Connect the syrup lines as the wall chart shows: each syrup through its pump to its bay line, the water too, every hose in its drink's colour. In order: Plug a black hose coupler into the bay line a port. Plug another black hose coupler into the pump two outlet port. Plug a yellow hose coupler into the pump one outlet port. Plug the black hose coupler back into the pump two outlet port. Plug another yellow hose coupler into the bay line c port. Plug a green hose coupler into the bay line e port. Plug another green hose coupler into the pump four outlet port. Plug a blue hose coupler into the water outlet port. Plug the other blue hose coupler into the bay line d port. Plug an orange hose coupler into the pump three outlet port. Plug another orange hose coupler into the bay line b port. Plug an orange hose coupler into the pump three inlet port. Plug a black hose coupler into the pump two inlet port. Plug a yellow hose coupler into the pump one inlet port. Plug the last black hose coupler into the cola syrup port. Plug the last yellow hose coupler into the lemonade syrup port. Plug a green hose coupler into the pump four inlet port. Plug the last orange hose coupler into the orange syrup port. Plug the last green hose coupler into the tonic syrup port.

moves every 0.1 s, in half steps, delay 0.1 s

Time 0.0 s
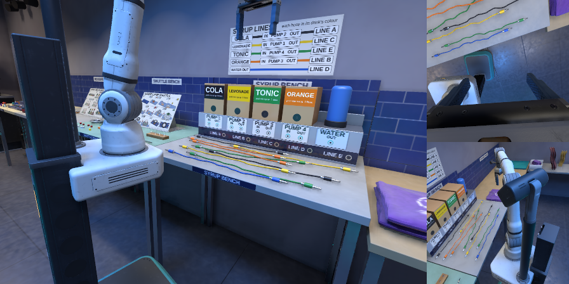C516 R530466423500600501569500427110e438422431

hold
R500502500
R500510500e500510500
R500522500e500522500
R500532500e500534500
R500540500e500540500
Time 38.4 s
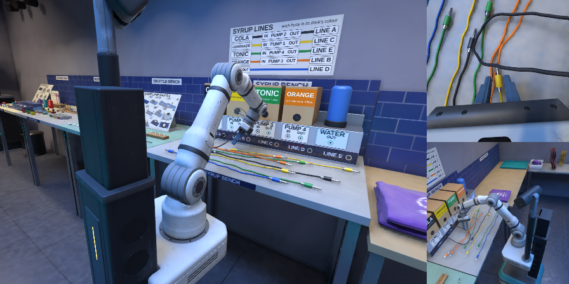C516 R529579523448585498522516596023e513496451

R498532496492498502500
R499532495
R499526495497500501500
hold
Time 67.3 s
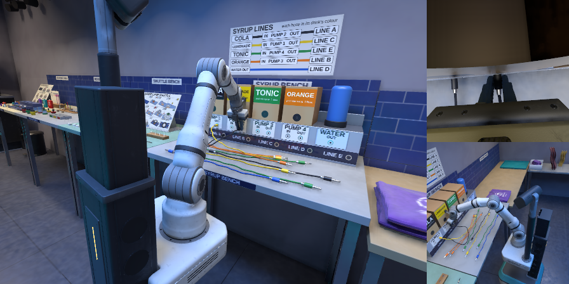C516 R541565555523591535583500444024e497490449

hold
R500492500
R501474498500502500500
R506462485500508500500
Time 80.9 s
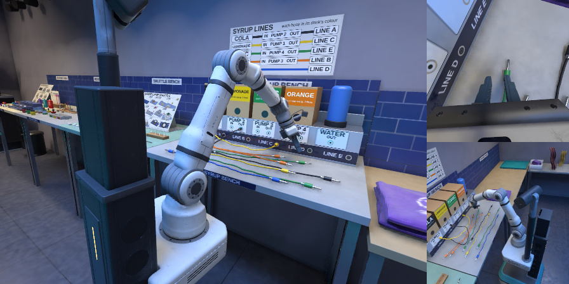C516 R605574484549587491482501402023e513486430

R511510474500524500500
R507518483500514500500
R502518492500506500500
hold
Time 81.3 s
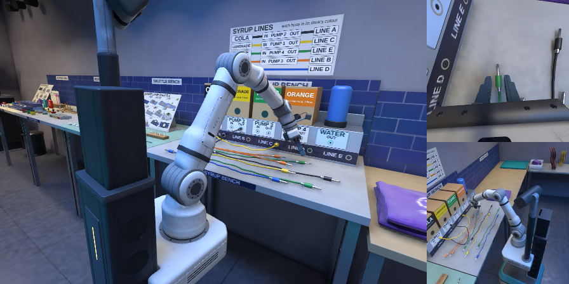C516 R606577480547587485470500405023e516488432

R498502499500502500500
hold
R500500500
R500504500
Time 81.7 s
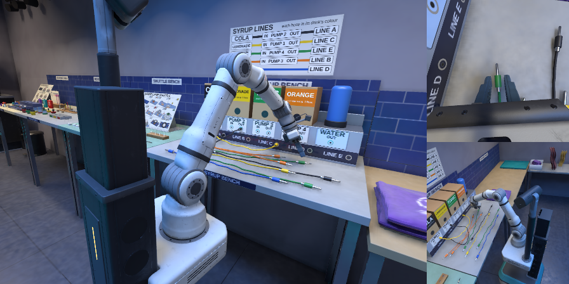C516 R606578480547587485469500405023e516488432

R500516500
R502528501
R502534501
R499534502
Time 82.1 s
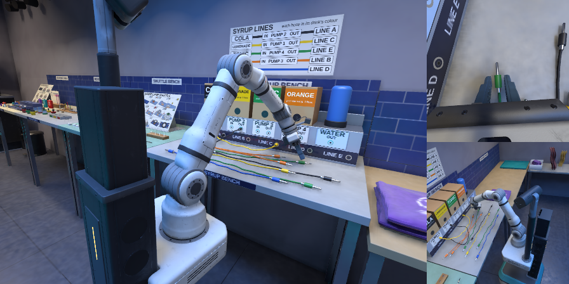C516 R607583480547587485469500405023e518489433

R497528501
R498518499
R500508500
hold
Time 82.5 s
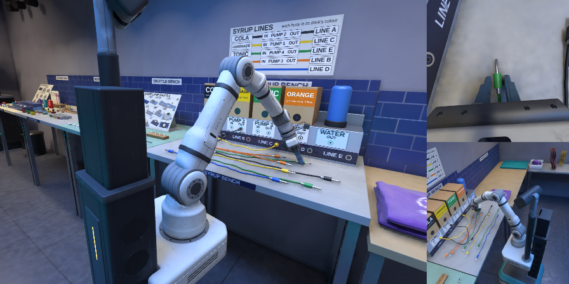C516 R606587480547587485469500405023e519490434

hold
R500498500500500500477
hold
R500500500
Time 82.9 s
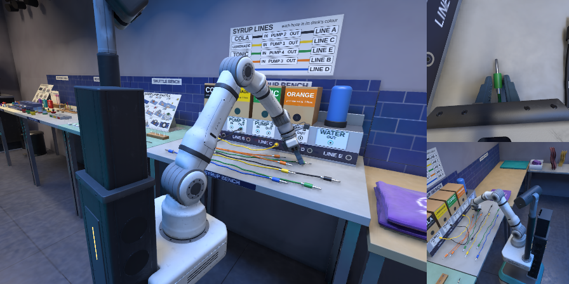C516 R606587480547587485469500405017e519490434

hold
hold
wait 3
R500484500
R504468498500498500500
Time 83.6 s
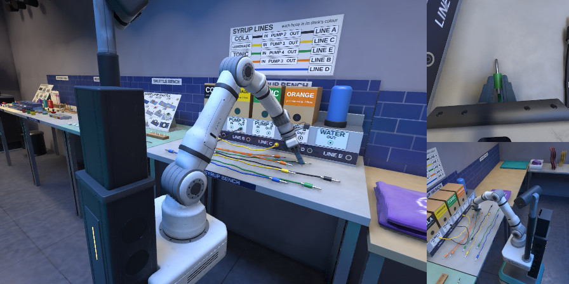C516 R606586480547587485469500405014e518490434

R516460496500488500500
R530464492500478500500
R541476489500472500500
R544486489500466500500
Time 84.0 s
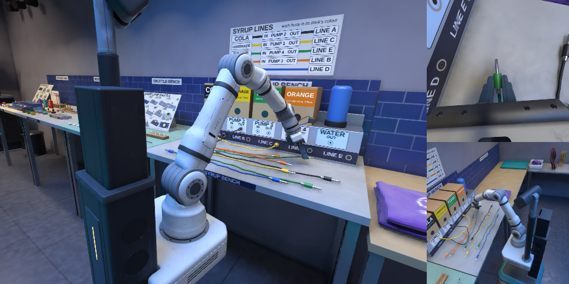C516 R612579479549587492483500401014e518488430

R546494490500464500500
R546496490500464500500
R546498490500464500500
R546498490500464500500
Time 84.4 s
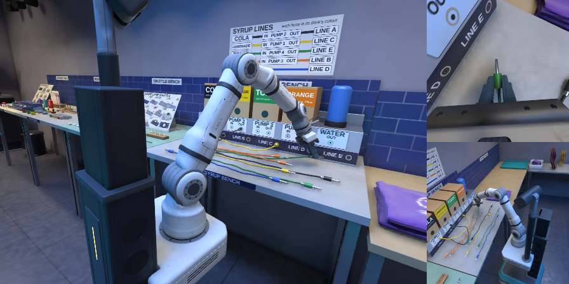C516 R622578477549587505509500400014e522489427

R546496490500464500500
R546496490500462500500
R547496488501462498500
R544496489501464498500
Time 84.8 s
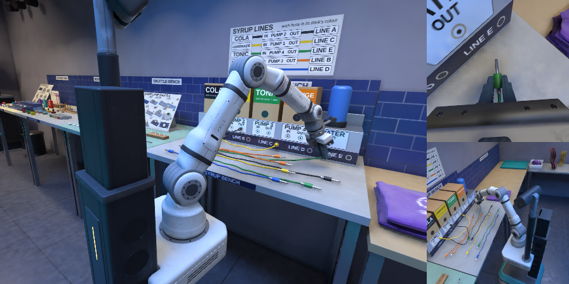C516 R632578475546587518536501407014e528491424

R542496488500464500500
R544498489500464500500
R544498489500462500500
R541496489501462498500
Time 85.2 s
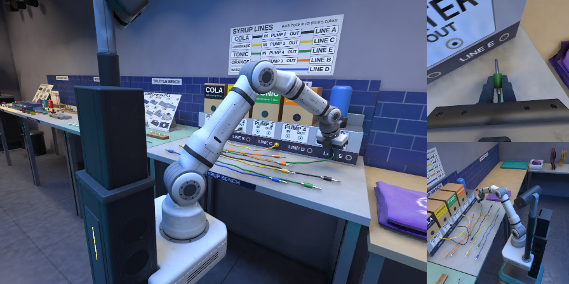C516 R641577472540587530559501419014e536496421

R542496488501464498500
R542496488498464499500
R538500490498468499500
R531502490500472500500
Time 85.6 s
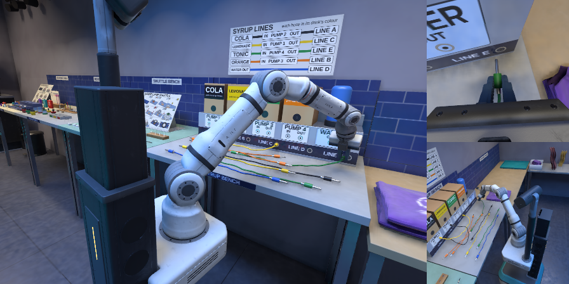C516 R650577470531587539578500437014e545503420

R521510492500480500500
R512518495500490500500
R504514500500496500500
hold
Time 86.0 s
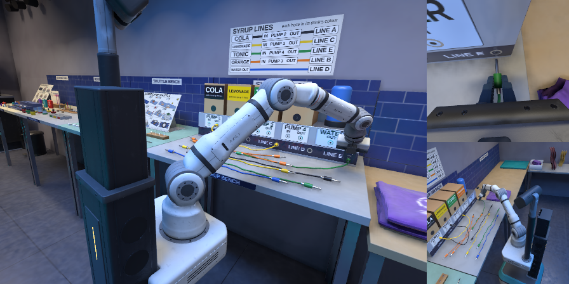C516 R653579469527587542583500445014e550507419

hold
hold
hold
hold
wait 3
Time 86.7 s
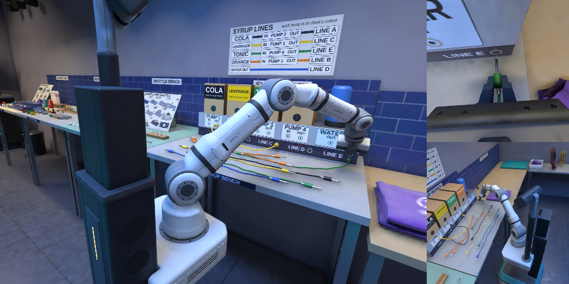C516 R653579469527587542584500445014e550507419

hold
hold
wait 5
R507498509
R515496518
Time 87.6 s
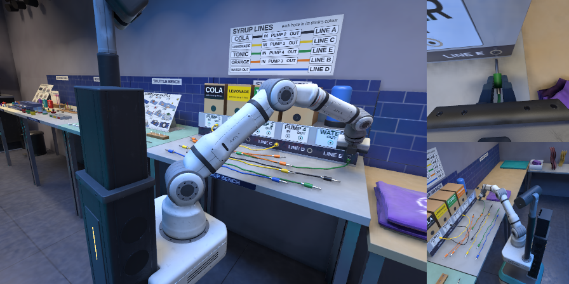C516 R653579469527587542583500445014e550507419

R517498522
R516500521
R515500525
R521500528
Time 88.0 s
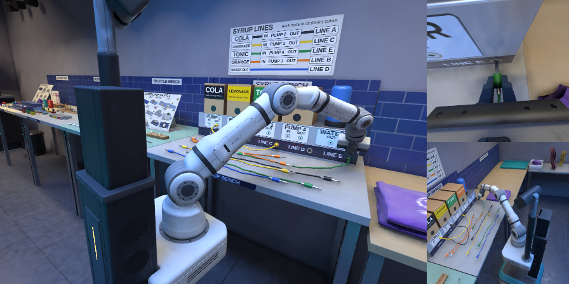C516 R656579474527587542584501445014e554512422

R521500528
R519500527
R516500523
R511500513
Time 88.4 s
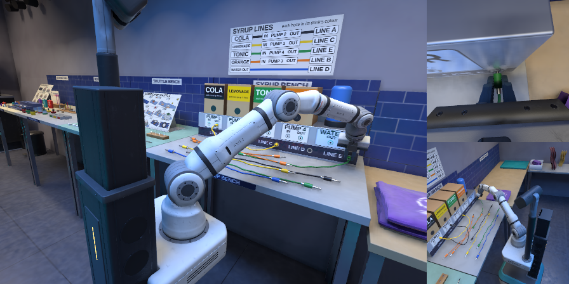C516 R659579478526587541584501445014e557517424

R503498502
R499498495
R497498494
hold
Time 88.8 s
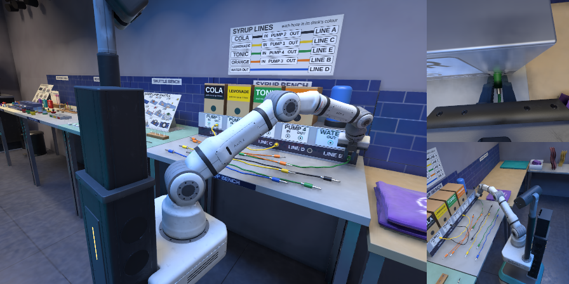C516 R659579478527587542584501445014e556515424

hold
R497498494500500500514
R497498494500500500509
hold
hold
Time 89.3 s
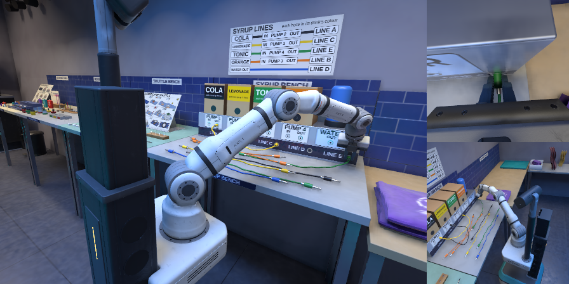C516 R659579478528586542583500445014e555515424

hold
hold
hold
hold
R500498500
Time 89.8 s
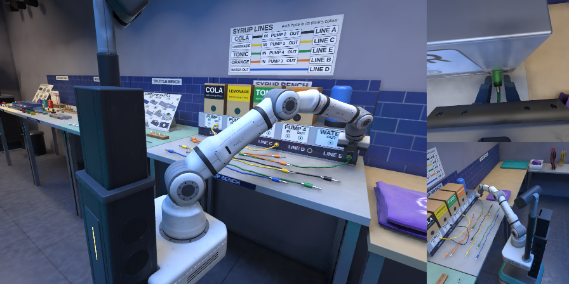C516 R659579477527586542583500445023e555514423

R498482499
R491466499500498500500
R466462503500488500500
R436468506500476500500
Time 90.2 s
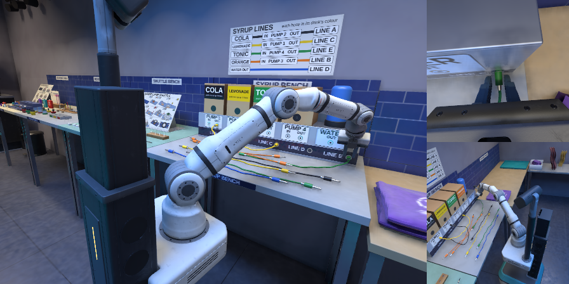C516 R656574478526586543585500448023e553511423

R414480512500468500500
R404492518500464500500
R402500524500462500500
R401500526500460500500
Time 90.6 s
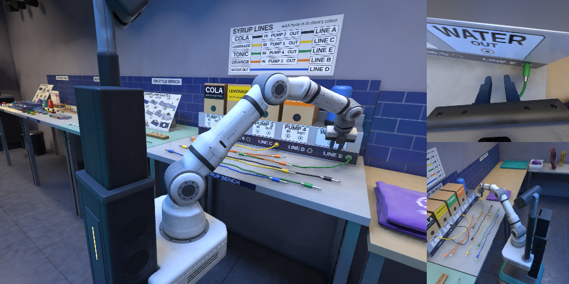C516 R637571481515586548596500471023e542500421

R404500525499460502500
R404502525499462502500
R403502527499462502500
R404500525500462500500
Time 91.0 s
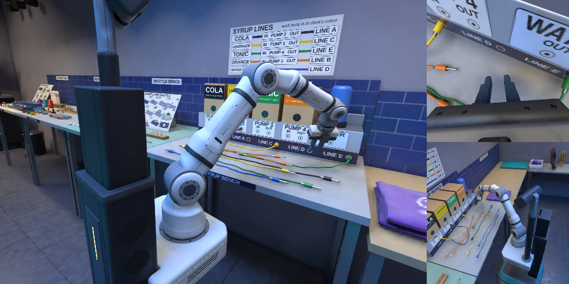C516 R616571486501587550600500499023e533494422

R404500525502460501500
R404500522501460503500
R404500522499462502500
R405500523500462500500
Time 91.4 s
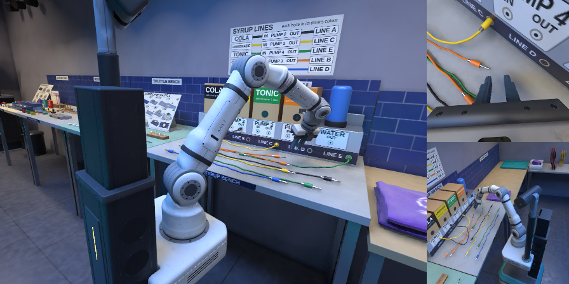C516 R598571491488586549597500524023e527490422

R405500523500462500500
R405500523500462500500
R405500523499462502500
R405500523499462502500
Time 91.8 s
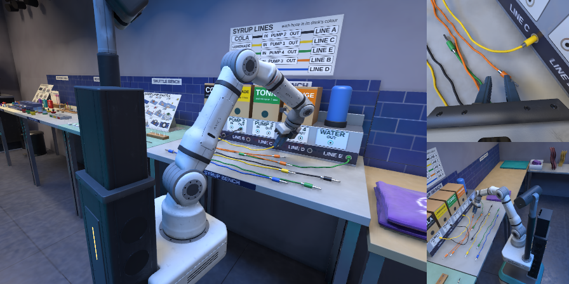C516 R575571496474586543585500553023e518486424

R406502522500462500500
R405500521500460500500
R405500521499462502500
R409500521501462503500
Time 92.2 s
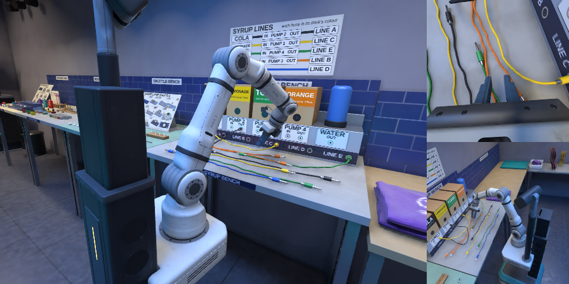C516 R554572501463587533566500575023e511484426

R417504519502466501500
R431512515500470500500
R454522510500482500500
R479526504500492500500
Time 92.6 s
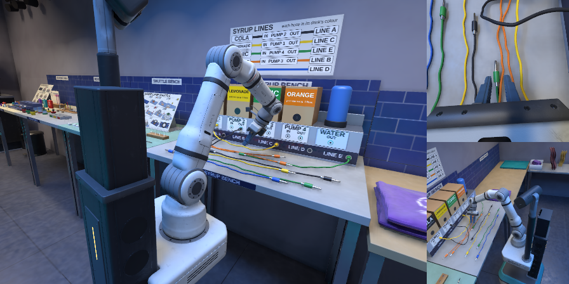C516 R540574504457587525550500587023e508483428

R493518500
hold
hold
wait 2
R501502498503500499500
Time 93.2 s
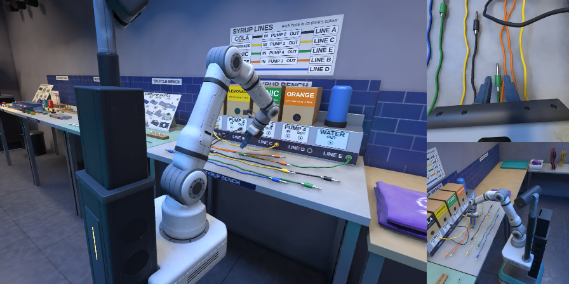C516 R539577504456586525548499588023e508484429

R498502496508502498500
R494502494513504494500
R492504493518504490500
R493508491519504488500
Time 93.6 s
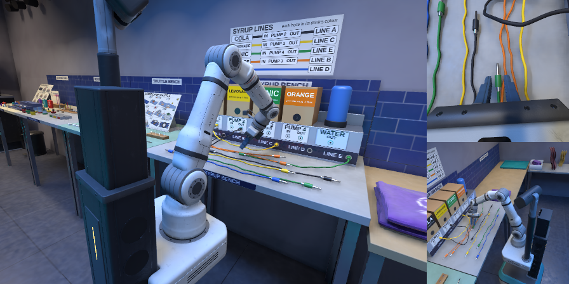C516 R538577503460586531550492586023e505482425

R495514493518506490500
R498524499514504492500
R502534504507502495500
R503534506
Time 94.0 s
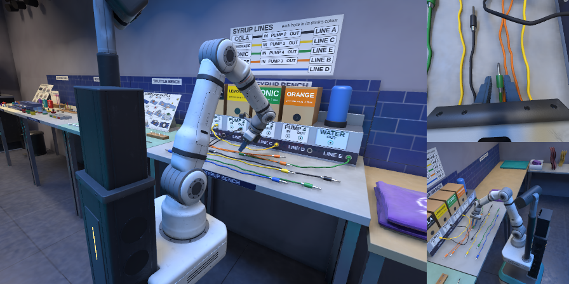C516 R537581503466584542551478583023e503481423

R501526505
R501514503
hold
hold
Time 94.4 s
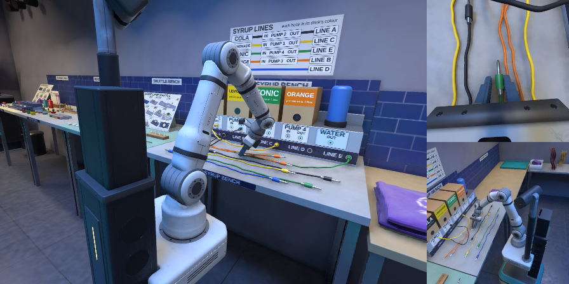C516 R538586503467584543551478583023e505482425

R500502500500500500477
hold
hold
R500500500
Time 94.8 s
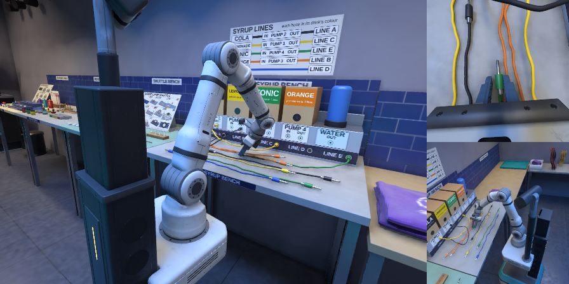C516 R538586503467584543551478583015e505482425

hold
hold
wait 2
R500482500
R502464497
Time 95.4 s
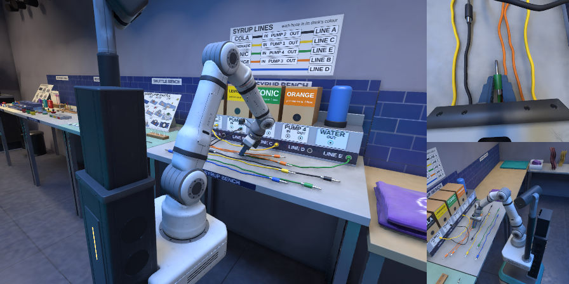C516 R538586503467584543551478583014e504481424

R514450480499506502500
R529448462496512502500
R547464439493518505500
R560486422490522506500
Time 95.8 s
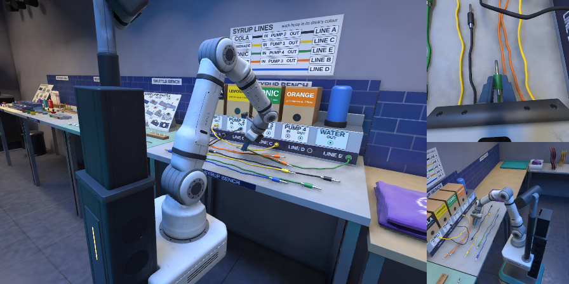C516 R542576498468584543556480580014e501479418

R565502413489526507500
R566502411490526508500
R567502414489528510500
R568502419489530510500
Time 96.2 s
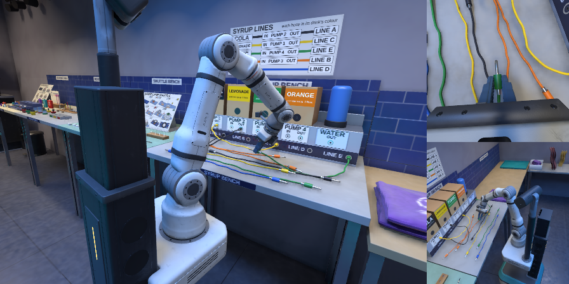C516 R556576480471585543572489569014e504479413

R567500437491532507500
R564496459494534506500
R559492482496536507500
R557488498497538505500
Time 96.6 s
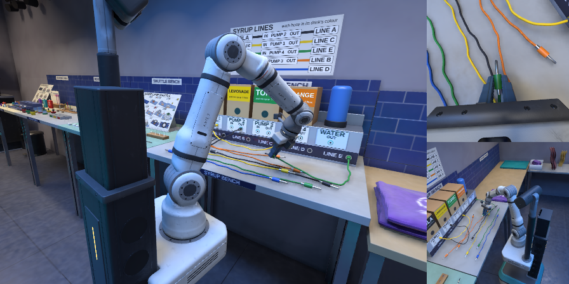C516 R570575468476586545587497550014e509480410

R553486512498538503500
R548486521499538502500
R545486531500538500500
R542482539500538500500
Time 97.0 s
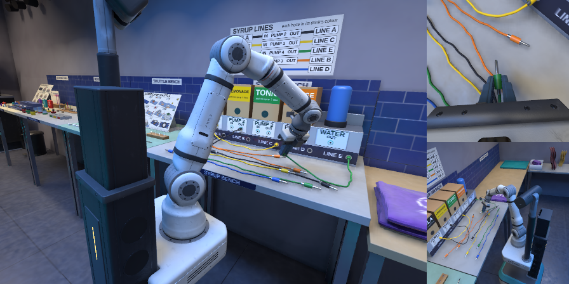C516 R581572471487586549597501524014e511481411

R542482543500538500500
R541482545500536500500
R540482547501536498500
R540482547501538498500
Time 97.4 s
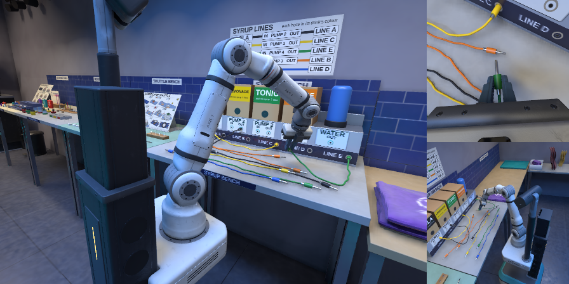C516 R590569480501586550600501497014e512482414

R540482547500538500500
R541480545500538500500
R541482545500538500500
R539482544501536498500
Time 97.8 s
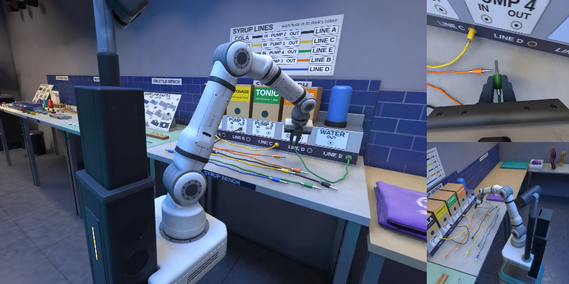C516 R599565490515587548595501469014e514483419

R536484542501534498500
R531488534500530500500
R521502524500520500500
R512514512500512500500
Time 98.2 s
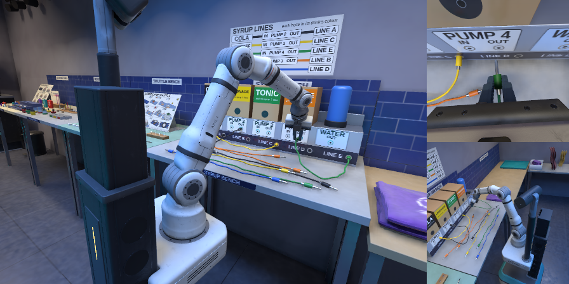C516 R606562498526587543585501448014e517485424

R504512505
hold
hold
hold
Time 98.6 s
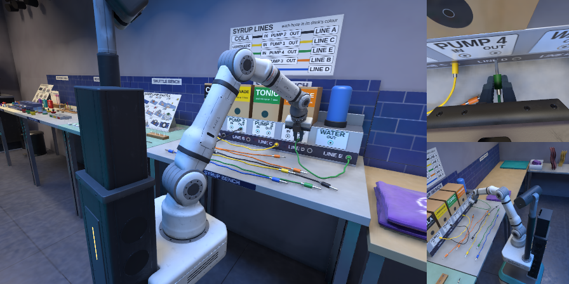C516 R607564500527587542583501445014e517486424

R508498510
R514498520500502500500
R516500523
R516500523
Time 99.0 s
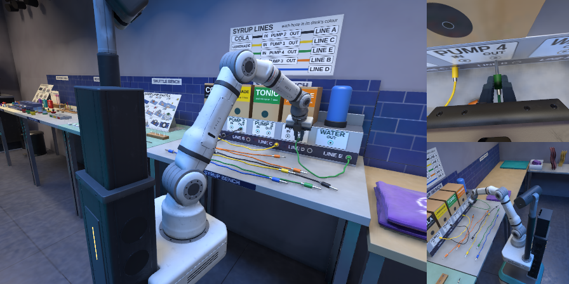C516 R609564503527587542583501444014e520488427

R518498525
R521498528
R521498528
R520498526
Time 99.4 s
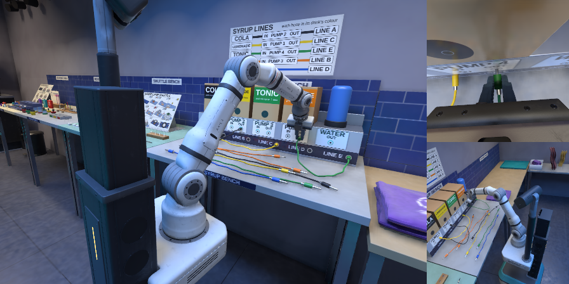C516 R612564507526587541583501444014e523491430

R517500522
hold
R503498502
R499498495
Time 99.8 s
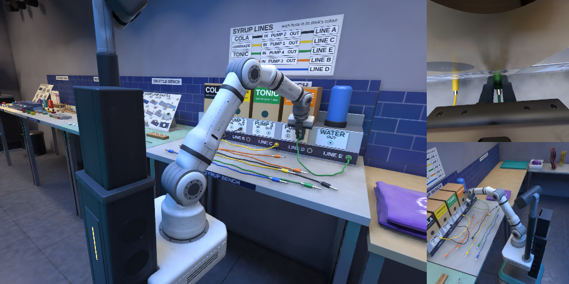C516 R613564509526587541583501444014e524492431

R498498492
R498498492501500498500
hold
hold
R497496494498500499514
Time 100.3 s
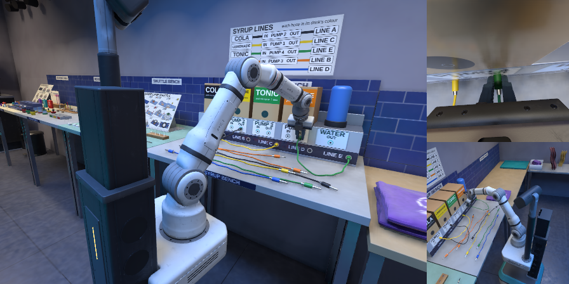C516 R613564509527586542583501444014e523491431

R497496494498500499509
hold
hold
R501492498
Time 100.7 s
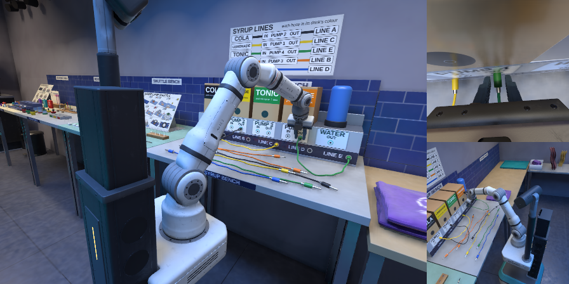C516 R612564508528586542583500444024e523490430

R499476497
R493466489500508500500
R482468471500518500500
R471476455500526500500
